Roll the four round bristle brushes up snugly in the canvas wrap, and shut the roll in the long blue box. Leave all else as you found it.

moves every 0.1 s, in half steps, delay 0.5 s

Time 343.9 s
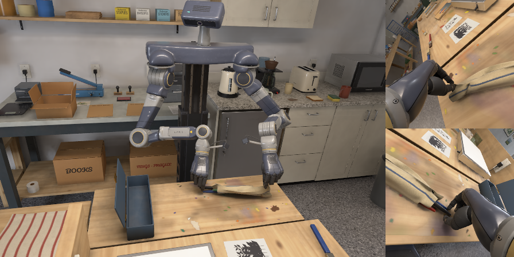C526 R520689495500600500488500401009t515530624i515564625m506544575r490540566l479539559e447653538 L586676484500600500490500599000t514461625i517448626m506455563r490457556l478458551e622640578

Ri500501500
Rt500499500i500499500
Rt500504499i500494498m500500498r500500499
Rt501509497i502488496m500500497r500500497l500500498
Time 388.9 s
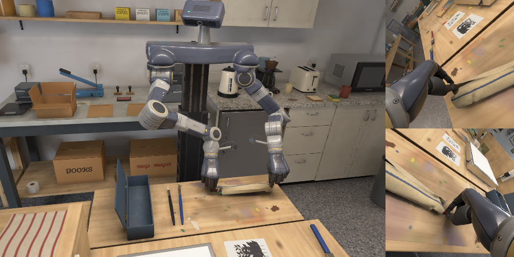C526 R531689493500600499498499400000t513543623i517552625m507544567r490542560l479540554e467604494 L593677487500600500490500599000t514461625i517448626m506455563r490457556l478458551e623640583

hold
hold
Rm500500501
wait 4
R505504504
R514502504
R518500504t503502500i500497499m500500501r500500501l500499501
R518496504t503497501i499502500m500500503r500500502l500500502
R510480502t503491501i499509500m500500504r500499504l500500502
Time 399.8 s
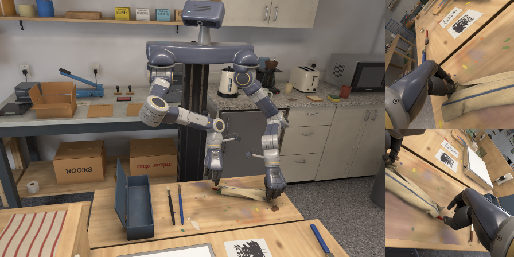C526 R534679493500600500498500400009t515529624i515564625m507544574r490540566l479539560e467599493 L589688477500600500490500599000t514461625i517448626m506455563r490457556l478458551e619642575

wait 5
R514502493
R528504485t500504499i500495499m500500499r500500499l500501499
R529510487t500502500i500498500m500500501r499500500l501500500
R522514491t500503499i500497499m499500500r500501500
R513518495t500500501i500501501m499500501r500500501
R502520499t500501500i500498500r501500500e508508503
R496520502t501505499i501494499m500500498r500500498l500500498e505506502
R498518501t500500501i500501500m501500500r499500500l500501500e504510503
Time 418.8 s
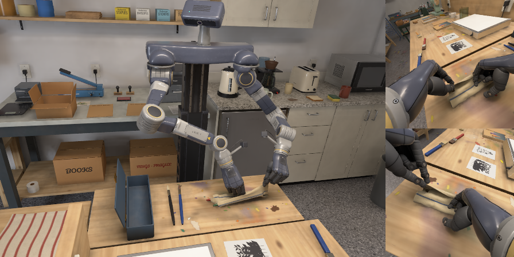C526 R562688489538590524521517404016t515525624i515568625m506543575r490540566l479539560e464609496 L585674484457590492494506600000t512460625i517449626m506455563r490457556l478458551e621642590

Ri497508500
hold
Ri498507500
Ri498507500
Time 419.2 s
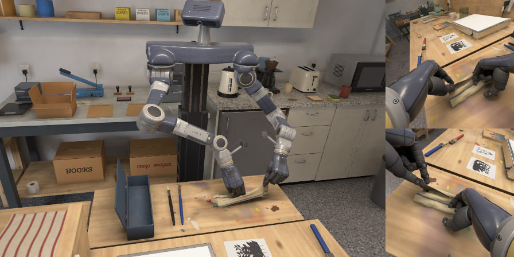C526 R562688489538590524521516404017t515525624i515571626m506543575r490540566l479539560e464609496 L585674484457590492494506600000t512460625i517449626m506455563r490457556l478458551e621642590

Ri498507500
Ri498507500
Ri498507501
hold
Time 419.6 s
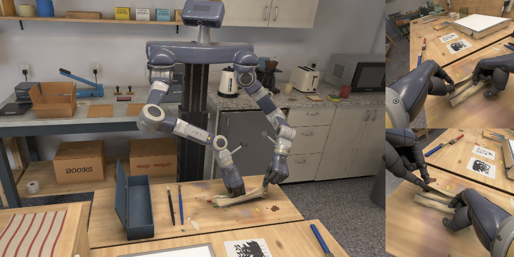C526 R562688489538590523521516404017t515525624i515571626m506543575r490540566l479539560e464609496 L585674484457590492494506600000t512460625i517449626m506455563r490457556l478458551e621642590

hold
hold
hold
hold
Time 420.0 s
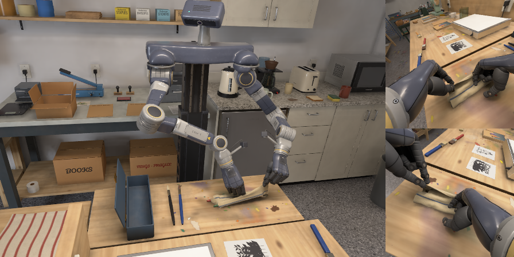C526 R562688489538590524521516404017t515525624i515569625m506543575r490540566l479539560e464609496 L585674484457590492494506600000t512460625i517449626m506455563r490457556l478458551e621642591

Ri497507500
hold
hold
hold
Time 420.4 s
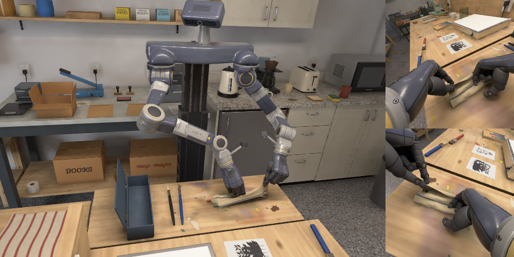C526 R562688489538590524521516404017t515525624i515570626m506543575r490540566l479539560e464609496 L585674484457590492494506600000t512460625i517449626m506455563r490457556l478458551e621642591

hold
Ri498508501
hold
hold
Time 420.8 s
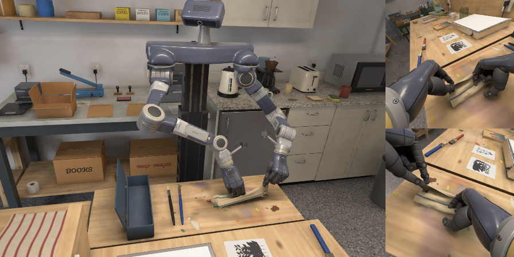C526 R562688489538590524521517404016t515525624i515569625m506543575r490540566l479539560e464609496 L585674484457590492494506600000t512460625i517449626m506455563r490457556l478458551e621642591

hold
Ri498508502
Ri498509502
hold
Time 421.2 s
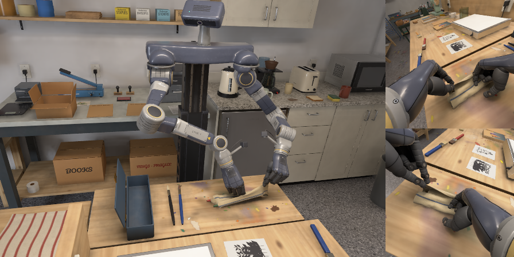C526 R562688489538590524521517404016t515525624i515568625m506543575r490540566l479539560e464609496 L585674484457590492494506600000t512460625i517449626m506455563r490457556l478458551e621642591

hold
hold
hold
Ri498506500
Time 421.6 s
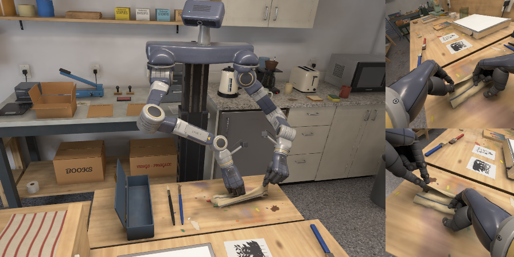C526 R562688489538590524521517404016t515525624i515569626m506543575r490540566l479539560e464609496 L585674484457590492494506600000t512460625i517449626m506455563r490457556l478458551e621642590

hold
Ri498505499
hold
hold
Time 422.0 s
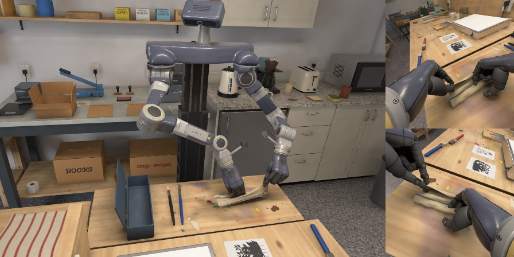C526 R562688489538590523521516404017t515525624i515571626m506543575r490540566l479539560e464609496 L585674484457590492494506600000t512460625i517449626m506455563r490457556l478458551e621642590

hold
hold
hold
Ri497508501
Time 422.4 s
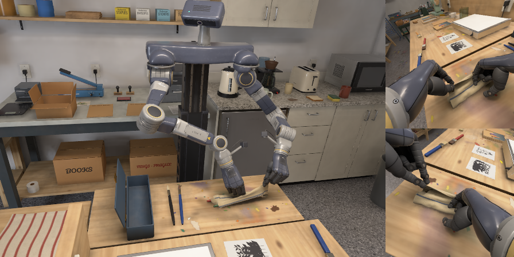C526 R562688489538590524521516404017t515525624i515569625m506543575r490540566l479539560e464609496 L585674484457590492494506600000t512460625i517449626m506455563r490457556l478458551e621642591

hold
hold
Ri497508502
hold
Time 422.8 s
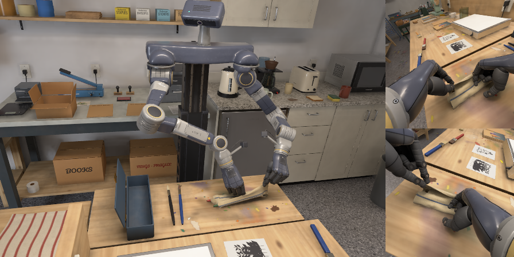C526 R562688489538590524521517404016t515525624i515568625m506543575r490540566l479539560e464609496 L585674484457590492494506600000t512460625i517449626m506455563r490457556l478458551e621642591

Ri497508502
Ri498508501
hold
hold
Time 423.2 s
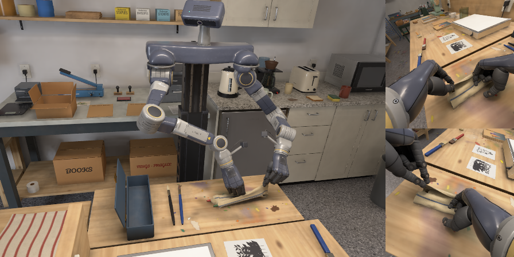C526 R562688489538590524521517404016t515525624i515568625m506543575r490540566l479539560e464609496 L585674484457590492494506600000t512460625i517449626m506455563r490457556l478458551e621642591

Ri498506500
Ri498505500
Ri498504500
Ri498504500
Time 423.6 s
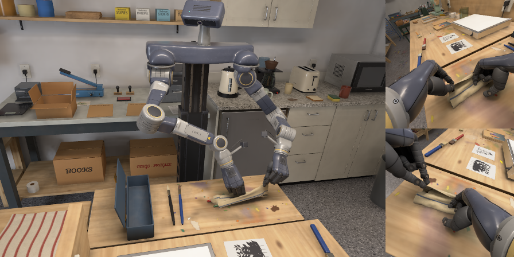C526 R562687489538590524521516404017t515525624i515571626m506543575r490540566l479539560e464609496 L585674484457590492494506600000t512460625i517449626m506455563r490457556l478458551e621642591

hold
Ri498504500
hold
Ri498505500
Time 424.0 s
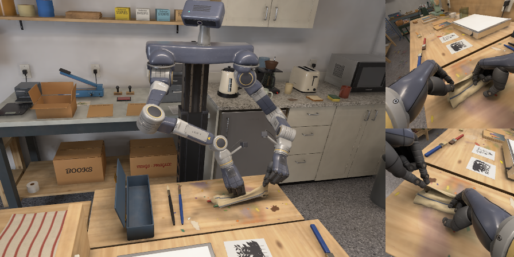C526 R562688489538590524521516404017t515525624i515571626m506543575r490540566l479539560e464609496 L585674484457590492494506600000t512460625i517449626m506455563r490457556l478458551e621642591

hold
L500502500501500497500
L500510496501500493500
Ri498507501 L501516493502500487500
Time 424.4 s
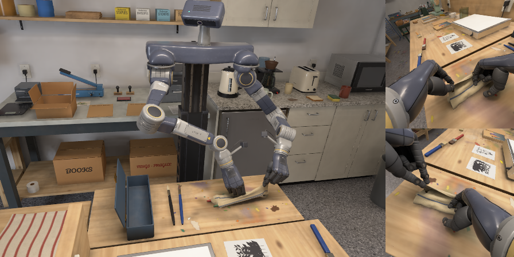C526 R562688489538590524521516404016t515525624i515569625m506543575r490540566l479539560e464609496 L585674484457590492494506600000t512460625i517449626m506455563r490457556l478458551e621642591

L501520493503500485500
R495500503 L501520493501500486500
R495480503 L501520493501500486500
R491466500499500503500t500502500i500497500m500500499 L501520493501500486500
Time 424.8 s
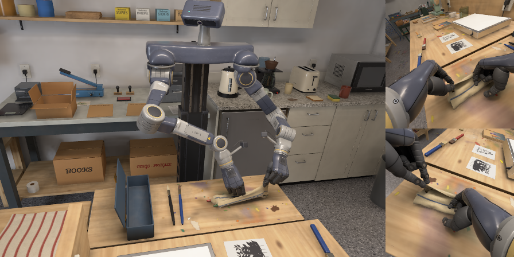C526 R562688489538590524521517404016t515525624i515569625m506543575r490540566l479539560e464609496 L585675484459591492494506600000t513460625i517449626m506455563r490457556l478458551e621642590

R485458497497500504500t501507499i502491499m500500498r500500498l500500498 L502522495503500485500
R468466490494502510500t500501500i501496499m500501500r500499500l501500500e491462491 L501516497503500489500
R444482480489502517500t500505499i501493499m500500499r500500499l500500499e485460492 L500506500t503486495
R430492474487502523500t500499500i500498500m500500501r500500501l500500501e479464495 L498500501
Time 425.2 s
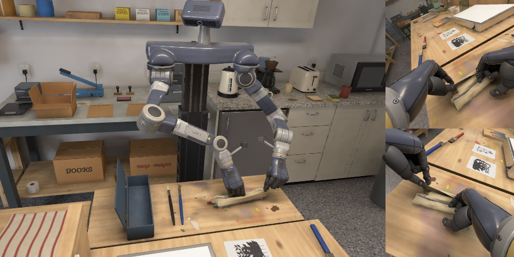C526 R562687489537590525521518404019t515525624i514574626m506543575r490540566l479539560e464609496 L586680482469595494495505600000t513460625i517448626m506455563r490457556l478458551e621642587

R425496474485502524500t500501500e480468497
R425496474484502525500e483470498
R427496473484502525500t500501500i500498500e481472499
R427498473485502524500t501505499i501493499m500500498r500500498l501501498e484472499
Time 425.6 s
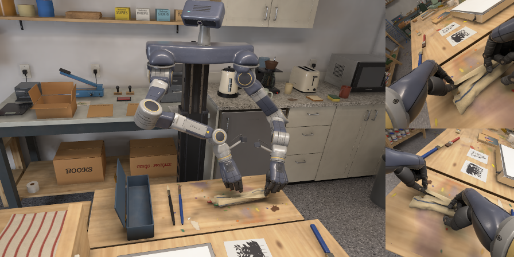C526 R554680486530593519519514403013t515528624i515568625m506544574r490540565l479539559e460601494 L587683481476597496495503600000t513460625i517448626m506455563r490457556l478458551e621642584

R427498473485502524500t500499500i499500500m500501500r500500501l501500500e482474500
R443498478488502520500t500503499i500497499r500500499l501500499e487482500
R472498490t499499501i499501501r500500501l500500501e496492500
Rt500501500i500498500e500500500
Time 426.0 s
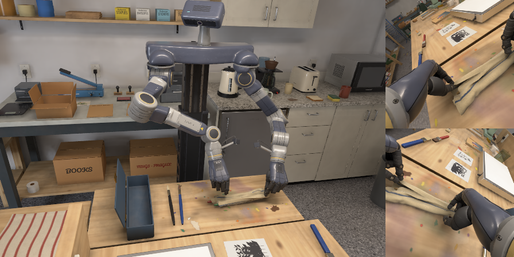C526 R538680479513599508515506401010t515529624i515566625m506543574r490540566l478539560e456595493 L587683481476597496495503600000t513460625i517449626m506455563r490457556l478458551e621642584

Rt501504500i501494499m500500498r500500498l500500499
Rt500499501i500501500m500499501r500500501l500500501
Ri500502501r500500501
Rl500500501
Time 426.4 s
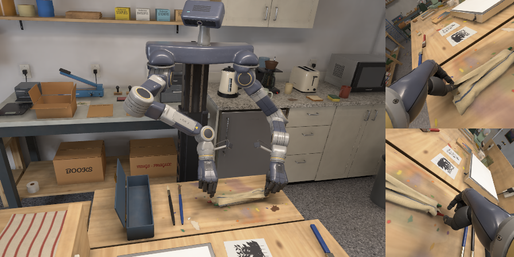C526 R526680474500600500514500401007t515531623i515563625m507544574r490540565l479539559e453591494 L587683481476597496495503600000t513460625i517449626m506455563r490457556l478458551e621642584

Rt500499500
hold
hold
hold
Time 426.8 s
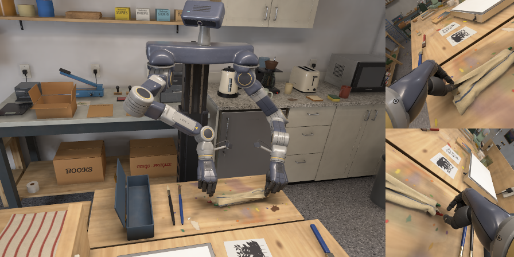C526 R526680474500600500514500401005t515532624i516561625m507544574r490540565l479539559e453591494 L587683481476597496495503600000t513460625i517449626m506455563r490457556l478458551e621642584

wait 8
R502502499500498500500t500501500i500499500
R516512487500484500500
R533524476500472500500e514502497
R531530477500472500500
R524530485499480498500
R513528495499490498500
R505522502
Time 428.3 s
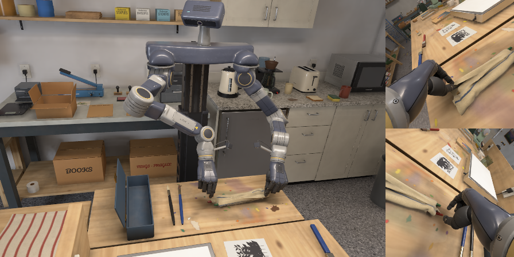C526 R527680474500600500516500401007t515531624i516563626m507543575r490540566l479539560e454591494 L587683481476597496495503600000t512459625i517449626m506455563r490457556l478458551e621642584

R502512504
hold
hold
Rt500504500i500494500
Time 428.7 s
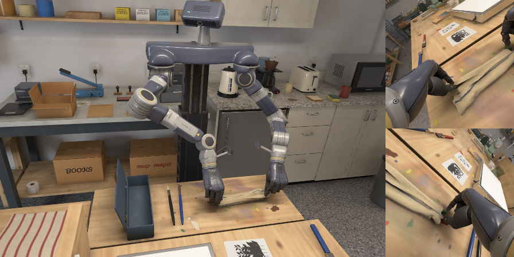C526 R533687469500600500533500406007t515531624i516563626m507543575r490540566l479539560e457594493 L587683481476597496495503600000t512459625i517449626m506455563r490457556l478458551e621642584

Rt500505500
Ri500493500
Rt500505500i501493499
Rt500503499m500500499
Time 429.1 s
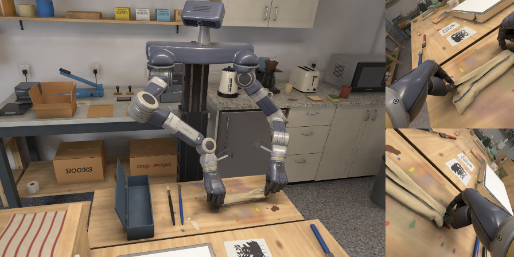C526 R533689469500600500533500406006t515531624i516563626m507543575r490540566l479539560e457596493 L587683481476597496495503600000t512459625i517449626m506455563r490457556l478458551e621642584

Rt501509498i502489497m500500498r500500498l500500498
Rt501513496i502486495m500500497r500500497l501500497
Rm500500497
Rt501513496i502487495m500500497r500500497l501501497
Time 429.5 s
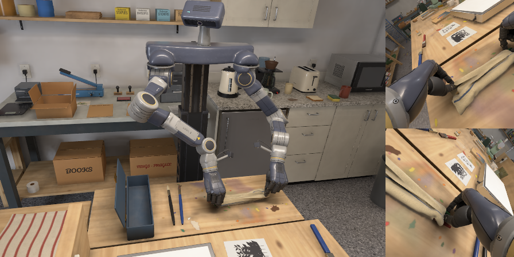C526 R533689469500600500533500406001t515535625i516558626m507543575r490540566l479539560e457596493 L587683481476597496495503600000t513459625i517449626m506455563r490457556l478458551e621642584

Rm500500497r500500497
R499500503m500500497l500500498
Rm500500497r500500497l500500498
hold
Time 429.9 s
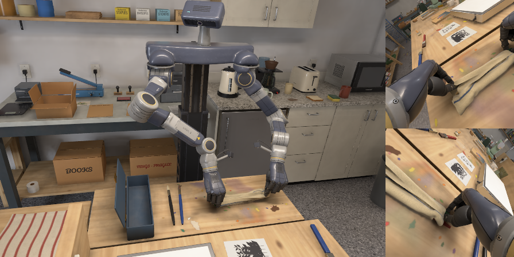C526 R533689469500600500533500406000t515536625i516555626m507543572r490540564l479539558e457596493 L587683481476597496495503600000t512459624i517449626m506455563r490457556l478458551e621642584

Rm500500497r500501497l500501498
hold
Rm500500497r500501498l500501498
hold
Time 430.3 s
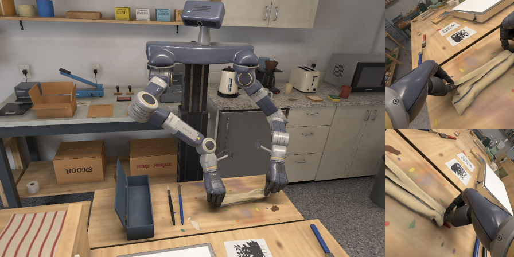C526 R533689469500600500533500406000t515536625i516554626m507543569r490540561l479540555e457596493 L587683481476597496495503600000t512459624i517449626m506455563r490457556l478458551e621642584

Rm500501498r500501498l500501498
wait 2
Rm500501499r499502499
R494498501
R490498498
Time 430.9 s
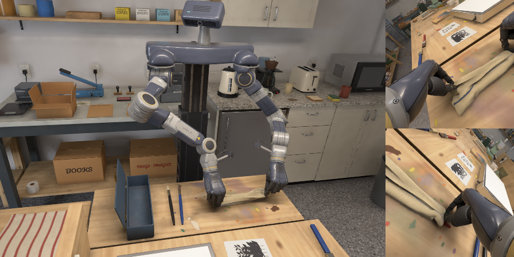C526 R533689469500600500533500406000t515536625i516554626m507543564r490541557l478541552e457596493 L587683481476597496495503600000t512459624i517449626m506455563r490457556l478458551e621642584

R487500498t501510497i502490497
R487500498t501505499i501495499m500500501r500499501l500500501e496494500
R487500498m500499502r500499502l501499502e496492500
R486500496t501506498i501494498
R487500498t500504499i500496499m500499502r500500502
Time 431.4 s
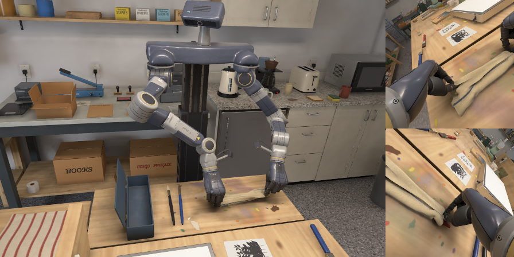C526 R533689469500600500533500406000t515540624i517550625m507545563r490543556l478542551e457596493 L587683481476597496495503600000t512459624i517449626m506455563r490457556l478458551e621642584

R488500499m500500502l500500501
R493500499r500499501l500500501
Rt501505498i501495498m500500502r500499501
R498498501
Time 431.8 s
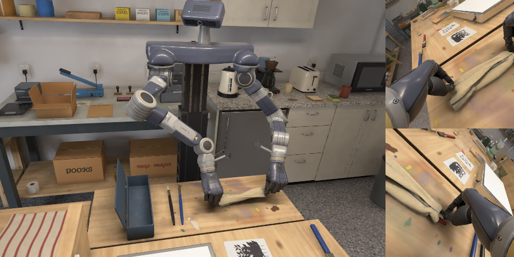C526 R530689468500600500533500406000t515540624i517551625m507544564r490542557l478541552e455595494 L587683481476597496495503600000t512459624i517449626m506455563r490457556l478458551e621642584

Rt501505499r500500501l501500501
hold
hold
hold
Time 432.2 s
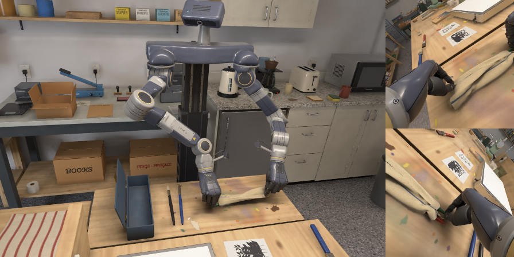C526 R529689468500600500533500406000t515540624i517550625m507544566r490542559l478541553e454595494 L587683481476597496495503600000t512459624i517449626m506455563r490457556l478458551e621642584

hold
hold
hold
hold
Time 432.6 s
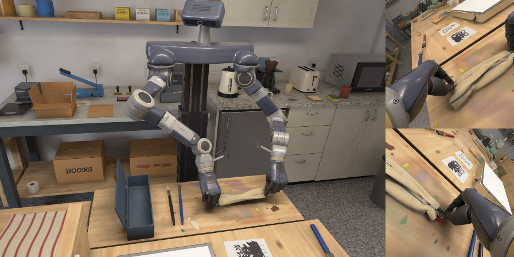C526 R529689468500600500533500406000t515541624i517550625m507544567r490542560l479541554e454594494 L587683481476597496495503600000t512459624i517449626m506455563r490457556l478458551e621642584

hold
hold
hold
hold
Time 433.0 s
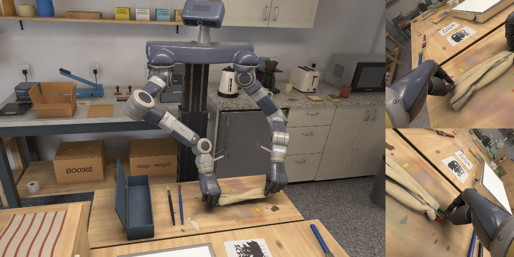C526 R529689468500600500533500406000t514540624i517551625m507544567r490542560l479541554e454594494 L587683481476597496495503600000t512459624i517449626m506455563r490457556l478458551e621642584

Rt501502499i500499500m500500502r500499502l500500501
Rt501497500i499505501m500499505r500499504l501499504
Rt501494500i499509500m500500506r500499505l500499503
Rt501494500i499510500m500500505r500499504l500500503
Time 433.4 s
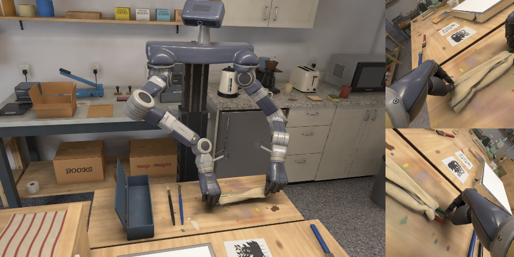C526 R529689468500600500533500406000t514540624i517551625m507544567r490542560l479541554e454594494 L587683481476597496495503600000t512459624i517449626m506455563r490457556l478458551e621642584

Ri499507499r500500502l500500502
Rt500498500r500500501
Rl500499501
Rt500496500i500504500
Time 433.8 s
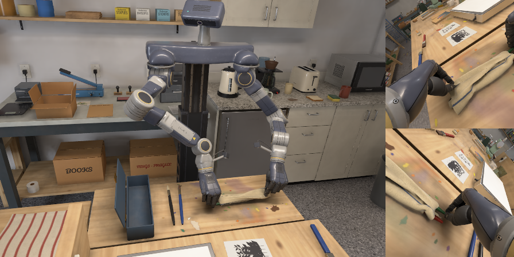C526 R529689468500600500533500406000t515539624i516552626m507543571r490541563l479540557e454594494 L587683481476597496495503600000t512459624i517449626m506455563r490457556l478458551e621642584

hold
hold
Rt500498500
hold
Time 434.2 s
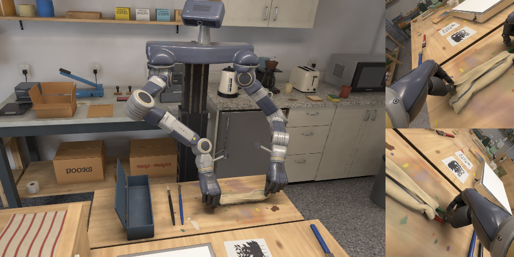C526 R529689468500600500533500406003t515534624i516560625m507544574r490540566l479540559e454594494 L587683481476597496495503600000t512459624i517449626m506455563r490457556l478458551e621642584

hold
hold
hold
hold
hold
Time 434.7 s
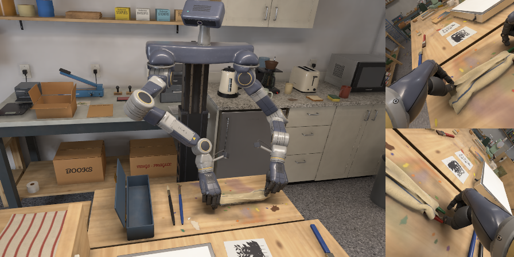C526 R529689468500600500533500406009t515529624i516564625m507544574r490540566l478539559e454594494 L587683481476597496495503600000t512459624i517449626m506455563r490457556l478458551e621642584

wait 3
R506500511500510500500t500502500i500498500
R511502517500520500500t500504499i500497499m500500499
R516502517500514500500t500502500i500498500m499500500
R516500509t500503499i500497499
R517498507t501506499i501494499m500500498r500500498l501500498e523500497
